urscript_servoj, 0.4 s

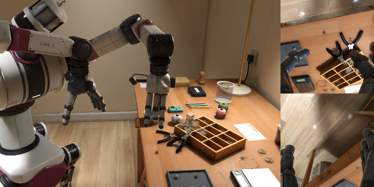R joints 170 8 73 104 -51 -73 -7, 534 45 139, 0 0 -100, 0 100 0, 126, tips 0 -75 145, 23 74 147, 0 74 147, -23 74 147. L joints 162 26 62 73 -59 -88 -21, 751 193 156, 0 0 -100, -51 86 0, 77, tips 0 54 145, 23 -103 129, 0 -41 143, -23 -103 129. Torso joints 5. Camera 1234 -459 576, -60 70 -39, 76 66 0
servoj([2.9669, 0.1377, 1.2690, 1.8091, -0.8964, -1.2765, -0.1135]) # right
rq_move(0) # right
set_thumb([0.000, -0.075, 0.145]) # right
set_index([0.023, 0.074, 0.147]) # right
set_middle([0.000, 0.074, 0.147]) # right
set_ring([-0.023, 0.074, 0.147]) # right
servoj([2.8193, 0.4585, 1.0746, 1.2682, -1.0283, -1.5331, -0.3699]) # left
rq_move(99) # left
set_thumb([0.000, 0.054, 0.145]) # left
set_index([0.023, -0.103, 0.129]) # left
set_middle([0.000, -0.041, 0.143]) # left
set_ring([-0.023, -0.103, 0.129]) # left
set_torso([0.005])

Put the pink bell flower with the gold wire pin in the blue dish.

servoj([2.8007, 0.4629, 1.0582, 1.2884, -1.0372, -1.4962, -0.3597]) # left
rq_move(159) # left
set_thumb([0.000, 0.040, 0.137]) # left
set_middle([0.000, -0.023, 0.130]) # left
